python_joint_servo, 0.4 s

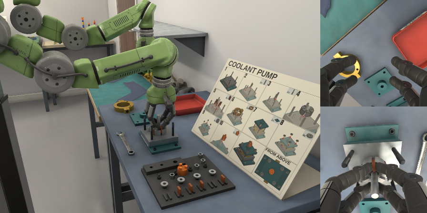R joints -13 -8 48 61 146 125 -39, 482 -58 74, -4 17 -98, -98 -18 1, 1, tips 18 -8 146, 18 10 146, -18 6 146, -18 -6 146. L joints 12 -15 67 62 119 149 -101, 480 286 170, 0 0 -100, 89 -46 0, 55, tips 19 35 146, 18 -36 146, -18 -35 147, -18 35 146. Torso joints 845. Base. Camera 369 -899 481, 13 92 -38, 99 -14 -1
right.servo_j([-0.229, -0.133, 0.837, 1.058, 2.551, 2.189, -0.685])
right.gripper.move(0.001)
right.move_thumb(0.018, -0.008, 0.146)
right.move_index(0.018, 0.010, 0.146)
right.move_middle(-0.018, 0.006, 0.146)
right.move_ring(-0.018, -0.006, 0.146)
left.servo_j([0.218, -0.254, 1.162, 1.075, 2.069, 2.609, -1.762])
left.gripper.move(0.055)
left.move_thumb(0.019, 0.035, 0.146)
left.move_index(0.018, -0.036, 0.146)
left.move_middle(-0.018, -0.035, 0.147)
left.move_ring(-0.018, 0.035, 0.146)
torso.move(0.845)
base.move(0.000, 0.000, 0.000)

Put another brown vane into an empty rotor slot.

right.gripper.move(0.012)
right.move_thumb(0.018, -0.015, 0.147)
right.move_index(0.018, 0.017, 0.147)
right.move_middle(-0.018, 0.015, 0.147)
right.move_ring(-0.018, -0.015, 0.147)
